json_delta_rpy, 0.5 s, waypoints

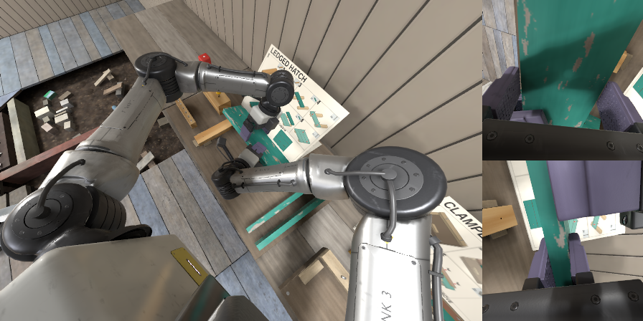R 426 152 220, 93 7 -36, 36 -10 93, 18. L 470 202 226, -37 10 -92, 89 -25 -38, 94. Base. Head 41 68. Camera 203 38 717, 28 25 -93, 66 -75 0

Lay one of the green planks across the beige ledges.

{"right": {"position": {"x": 0.2, "y": 0.1, "z": 1.0}, "rotation": {"roll": 0.2, "pitch": -0.3, "yaw": 0.0}, "grip": 0.10}, "left": {"position": {"x": -5.3, "y": 0.8, "z": -13.5}, "rotation": {"roll": -0.1, "pitch": 0.0, "yaw": 0.0}, "grip": 0.86}}
